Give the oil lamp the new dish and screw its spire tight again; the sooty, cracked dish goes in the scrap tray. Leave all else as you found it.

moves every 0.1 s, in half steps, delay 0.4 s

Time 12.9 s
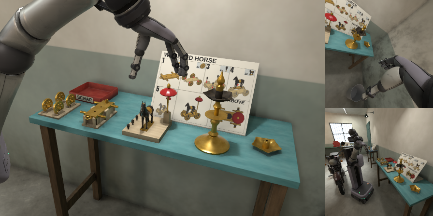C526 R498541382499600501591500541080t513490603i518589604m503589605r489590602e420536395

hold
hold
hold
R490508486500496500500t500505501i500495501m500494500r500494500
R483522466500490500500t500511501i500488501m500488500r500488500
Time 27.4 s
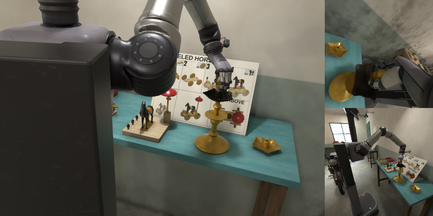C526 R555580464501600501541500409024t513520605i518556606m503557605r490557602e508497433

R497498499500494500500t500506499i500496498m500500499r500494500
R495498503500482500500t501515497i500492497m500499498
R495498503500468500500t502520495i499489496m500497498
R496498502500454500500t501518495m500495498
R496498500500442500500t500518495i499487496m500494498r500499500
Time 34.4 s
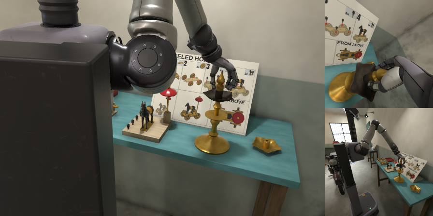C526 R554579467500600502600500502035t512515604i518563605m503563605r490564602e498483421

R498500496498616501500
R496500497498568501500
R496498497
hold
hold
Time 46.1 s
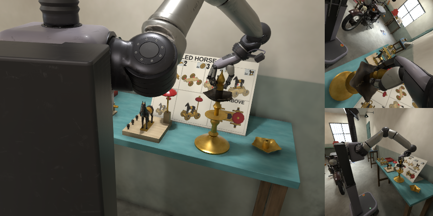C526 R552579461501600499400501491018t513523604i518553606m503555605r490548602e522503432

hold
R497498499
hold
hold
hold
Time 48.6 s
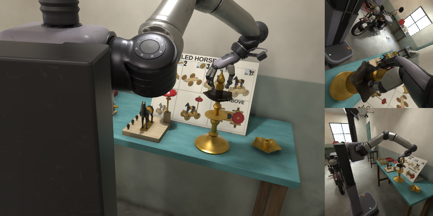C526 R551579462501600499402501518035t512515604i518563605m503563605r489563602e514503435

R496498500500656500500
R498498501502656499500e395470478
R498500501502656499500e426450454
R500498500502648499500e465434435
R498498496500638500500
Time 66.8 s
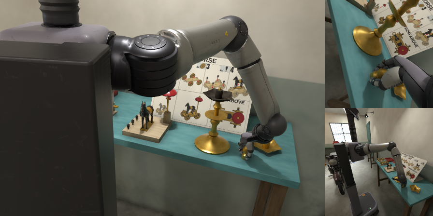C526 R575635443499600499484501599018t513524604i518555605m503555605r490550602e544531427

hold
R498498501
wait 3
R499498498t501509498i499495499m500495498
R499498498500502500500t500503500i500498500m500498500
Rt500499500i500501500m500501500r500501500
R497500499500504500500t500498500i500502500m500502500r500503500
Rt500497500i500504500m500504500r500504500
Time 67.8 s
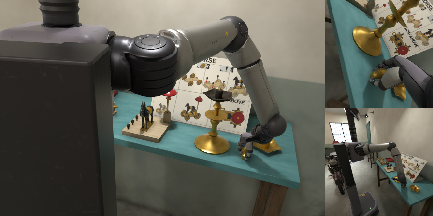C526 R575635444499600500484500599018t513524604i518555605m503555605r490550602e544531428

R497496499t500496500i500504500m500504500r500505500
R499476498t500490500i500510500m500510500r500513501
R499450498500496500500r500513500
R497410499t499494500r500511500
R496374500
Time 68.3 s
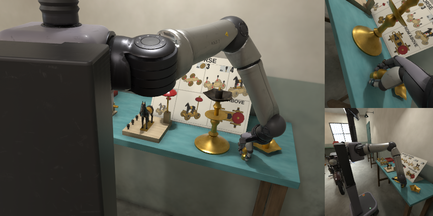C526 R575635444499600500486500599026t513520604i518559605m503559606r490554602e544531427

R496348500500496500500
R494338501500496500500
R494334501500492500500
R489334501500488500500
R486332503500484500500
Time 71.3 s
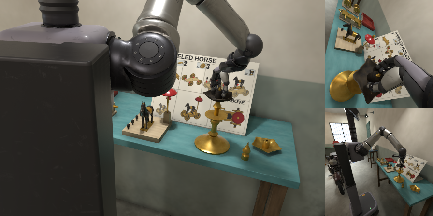C526 R550584464499600499459500591043t512511604i518567605m503567606r489568602e507497433

hold
R500498496t500505500i500496500m500495499r500496500
R502500495t500506500i500495500m500494499r500495500
Ri500495500r500495500
Rt500505500i500495500m500495500r500495500
Rt500504500i500495500m500496500r500495500
Rt500504500i500495500m500496500r500495500
Rt500504500i500495500m500496500r500495500
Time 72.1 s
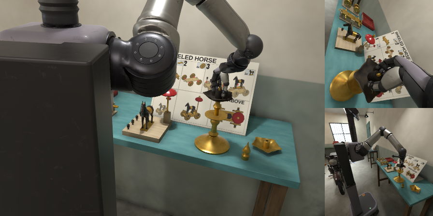C526 R550585464499600499459500591033t512516605i518563605m503562605r490564602e508497433

Rt500505500i500495500m500496500r500495500
Rt500505500i500497500m500496500r500495500
Rt500499500i500501500m500496500r500495500
Rt500504499i499497499m500499500r500495500
Rt501513496i499492498m500498499r500497500
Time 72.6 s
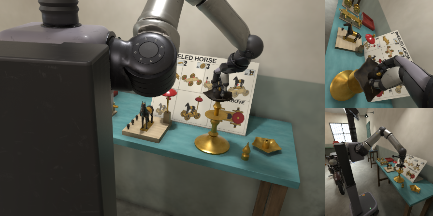C526 R551585464499600499459500591021t513522605i518556605m503556605r490556602e508497433

Rt501516495i499490497m501497498
hold
Rm500495499r500499500
R497496499t501514496
R497484499i500490497m500495498
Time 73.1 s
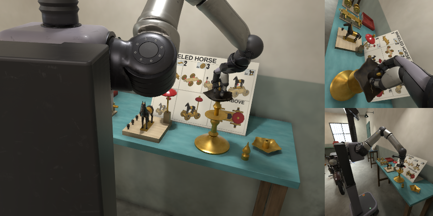C526 R551585464499600499459500591018t513524604i517555605m503555605r490550602e508497433

R496470497t501515496
R496456497t501516495
R496448497
R497442499t502518494i499489497m501494498
R500442500t502520493i499488496m501493497
R498444501
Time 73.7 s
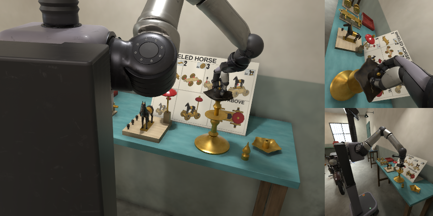C526 R551583464499600499460500591017t513524604i518555605m503555605r490549602e506495432

R498450501
R497464499
hold
hold
hold
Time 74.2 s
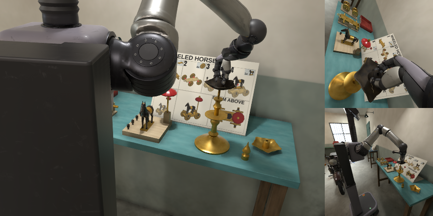C526 R551572464499600499460500591017t512525604i518554605m504555605r490549602e503491429

hold
B502502500
B506508500
B513517500
R493496504499500498500 B520527500
B527535500
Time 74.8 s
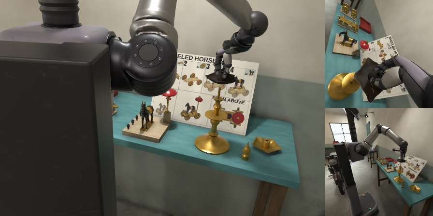C526 R551569464499600499459500591017t512525604i518554605m504555605r490549602e502490429

B532542501
B537548501
B540552500
B542555500
B543556500
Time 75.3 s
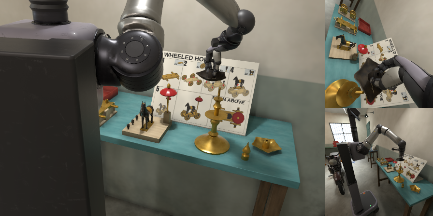C526 R539569474499600499459500591017t512525604i518554605m504555605r490549602e488490441

B542555501
B540552501
B537548500
Rt503519493m500493497 B533543500
B527536500
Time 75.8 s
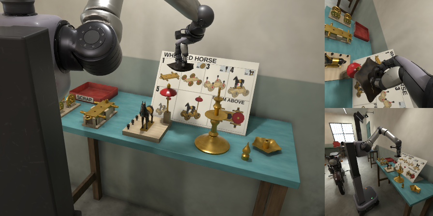C526 R513569497499600499459501591017t512525604i518554605m504555605r490549602e462490465

B521528500
B514519500
B507510500
hold
hold
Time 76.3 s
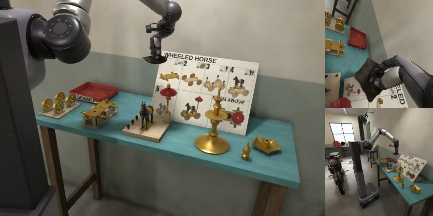C526 R492569517500600499459501591017t513525604i518555605m503555605r490549602e443490482

hold
hold
hold
hold
hold
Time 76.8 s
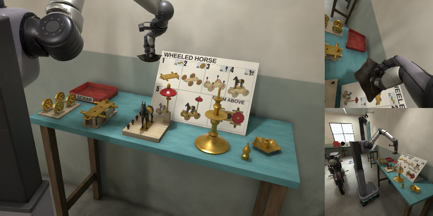C526 R489569519499600499459500591017t513525604i518555605m503555605r490549602e441490484

hold
R471514514500496500500
R442532531500492500500
R409556551500488500500
R390570567500486500500
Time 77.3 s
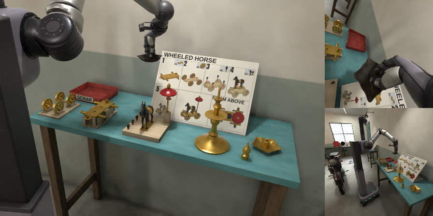C526 R489569519499600499459501591017t513525604i518555605m503555605r490549602e441490484

R380580574500484500500
R378584578500482500500e460536527
R373584578500482500500e477528520
R371580579502482499500e490524516
R369580578502482499500e492532520
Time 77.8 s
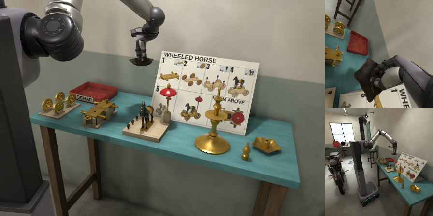C526 R476578528499600499453501588017t513525604i518555605m503555605r490549602e432495489

R368582576503482501500t500518493e494542525
R366584577501482502500e493556530
R367584579501484502500e496564533
R371582579502484499500e488576535
R378578573502484499500e492580533
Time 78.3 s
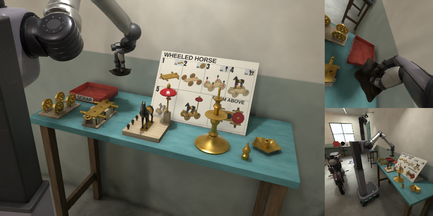C526 R451596544500600499443501582017t514525604i518555605m503555605r490549602e429502493

R397564562502486499500e491576527
R421546548503490501500
R454524529503494501500
hold
R493500504
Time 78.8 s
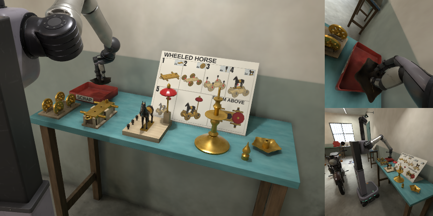C526 R425613559500600498433501574017t512525604i518554605m503555605r490549602e427517500

hold
hold
hold
hold
hold
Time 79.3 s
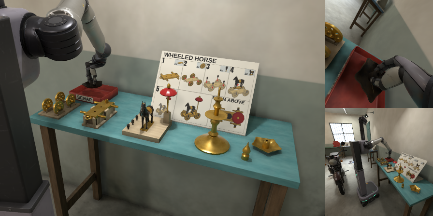C526 R417618564499600499430500572017t512525604i518554605m503555605r490549602e426522501

R501496497
hold
R501496497
R501496497
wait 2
Rt502518494m500492496
R499508498
R502532499
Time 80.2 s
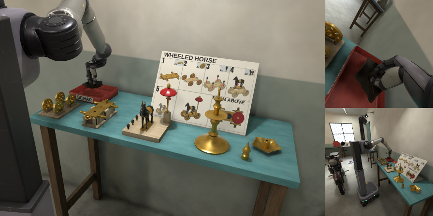C526 R418618564499600499430500572017t512525604i518554605m503555605r490549602e426522501

R502552499
R503560501
R501554502
R500544500
R499530498
hold
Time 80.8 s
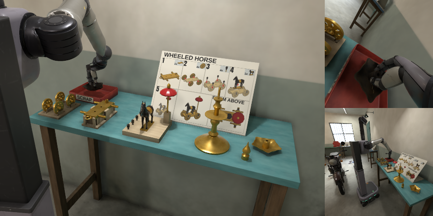C526 R418624565499600499430500572017t513525604i518554605m503555604r490549602e427528502

hold
hold
hold
hold
hold
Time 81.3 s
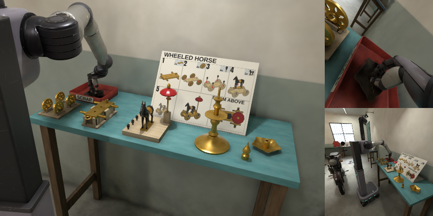C526 R419632565499600499430500572017t513525604i518554605m503555604r490549602e429534503

hold
R497498499
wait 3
Rt500510498i500494499m500496499
R497498499500502500500t500501500i500500501m500499500
Rt500499500i500502500m500502500r500502500
R498496496500504500500t500498500i500503500m500503500r500503500
R499480498500500500500t500497499i500504499m500504499r500505500
R501456497t500491500i500508500m500508500r500511500
R513424491500500500500t500489500i500510500m500509501r500516500
R530402479500508500500m501507501
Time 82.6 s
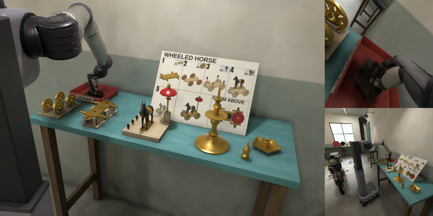C526 R418632565499600499431500573021t512522604i518556605m503557604r490551602e428534503

R559394462500516500500
R584400445500524500500
R601410433500528500500i500501500m500501500
R608418425499532498500
R610420424499532498500
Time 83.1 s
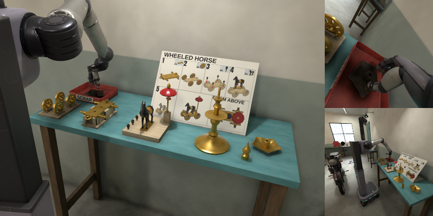C526 R422618563499600499434500575042t512512604i518567605m503567605r489567602e428520501

R611420423497532499500
R611418423498532501500
R611416423498532501500
R610416424500532500500
R611416423500532500500
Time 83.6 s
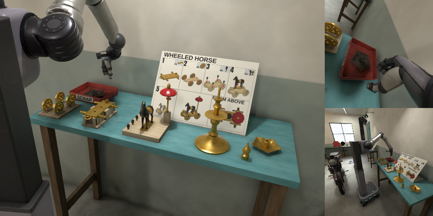C526 R444601549500600500451500587044t512511604i518567605m503567605r489568602e435500492

R611418423500532500500e526444440
R613418422497532499500e525452441
R612420425497532499500e518458446
R605424428499530498500
R585436441500524500500
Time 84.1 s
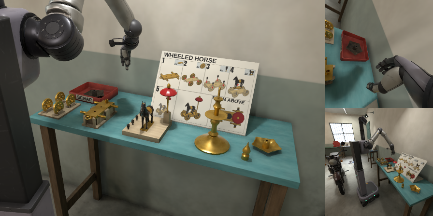C526 R466584534499600500471499596044t512511604i518567605m503568605r489568602e441487480

R561452457500518500500
R537470475
hold
R505494496499502498500
hold
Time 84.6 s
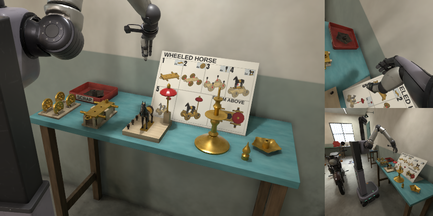C526 R486570521499600500490500600044t512511604i518567605m503568605r489568602e444480471

hold
hold
hold
hold
R496500502
